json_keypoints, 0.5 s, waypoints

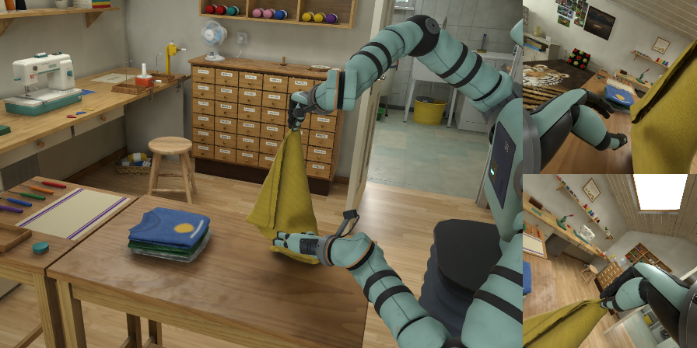R 538 -8 384, 28 -32 -91, 58 -69 43, 0, tips 8 32 105, 16 39 104, 2 44 106. L 496 83 145, 40 -84 -37, -90 -43 0, 39, tips 12 -14 104, 18 -65 105, 4 -66 105. Base. Camera 326 972 689, 25 -88 -40, -95 -30 5
{"right": {"points": [504.4, 30.8, 492.9, 531.7, -1.0, 380.1, 543.4, -14.9, 388.6], "thumb": [7.8, 32.2, 105.0], "index": [16.3, 39.3, 104.4], "middle": [1.8, 43.7, 106.1]}, "left": {"points": [447.6, 183.2, 189.9, 469.4, 70.0, 145.1, 522.9, 95.9, 145.2], "thumb": [12.4, -13.6, 104.1], "index": [17.7, -65.5, 105.2], "middle": [3.6, -65.7, 105.1]}, "base": [0.0, 0.0, 0.000]}

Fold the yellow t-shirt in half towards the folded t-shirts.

{"right": {"points": [504.3, 31.0, 493.0, 531.6, -0.8, 380.2, 543.3, -14.7, 388.7], "thumb": [14.7, 52.4, 97.3], "index": [15.7, 27.6, 98.7], "middle": [3.5, 35.6, 102.0]}, "left": {"points": [447.3, 183.2, 189.9, 469.4, 70.1, 145.1, 522.7, 96.0, 145.3], "thumb": [12.6, -13.3, 104.1], "index": [17.6, -65.3, 105.1], "middle": [3.7, -66.2, 105.0]}, "base": [0.1, 0.0, 0.000]}
